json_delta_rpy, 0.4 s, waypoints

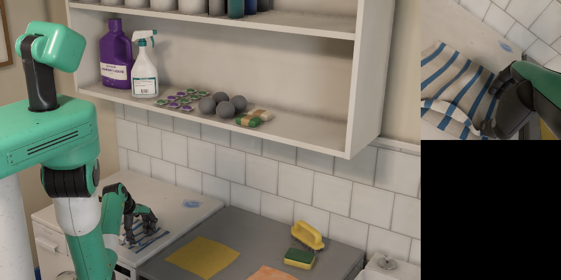R 580 294 21, -1 0 -100, 100 0 -1, 59, tips 21 21 153, 30 101 154, 6 100 154. Camera -658 -972 1124, 74 55 -38, 59 -81 -1

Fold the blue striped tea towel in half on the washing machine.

{"arm": {"position": {"x": -6.4, "y": 0.0, "z": -2.7}, "rotation": {"roll": -0.2, "pitch": 0.9, "yaw": 0.8}, "grip": 0.62, "thumb": {"thumb_x": 0.9, "thumb_y": -7.6, "thumb_z": 0.3}, "index": {"index_x": -0.1, "index_y": 7.3, "index_z": 0.5}, "middle": {"middle_x": 0.0, "middle_y": 7.7, "middle_z": 1.3}}}
